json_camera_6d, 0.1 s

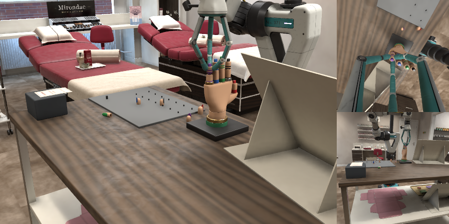R 122 -132 1037, 0 95 31, 89 -15 44, 12, tips 0 -15 198, 9 5 197, -10 5 198. Base. Camera 1285, -2 -94 -33
{"arm": {"position": [0.122, -0.132, 1.037], "rotation": [-0.463, -0.275, 0.842, 0.886, -0.146, 0.440], "gripper": 0.012, "thumb": [0.000, -0.015, 0.198], "index": [0.009, 0.005, 0.197], "middle": [-0.010, 0.005, 0.198]}, "base": [0.000, 0.000, 0.000]}

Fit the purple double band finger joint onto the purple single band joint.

{"arm": {"position": [0.122, -0.126, 1.038], "rotation": [-0.463, -0.277, 0.842, 0.886, -0.148, 0.439], "gripper": 0.000, "thumb": [-0.001, -0.002, 0.194], "index": [-0.003, -0.003, 0.192], "middle": [0.005, -0.006, 0.191]}, "base": [0.000, 0.000, 0.000]}
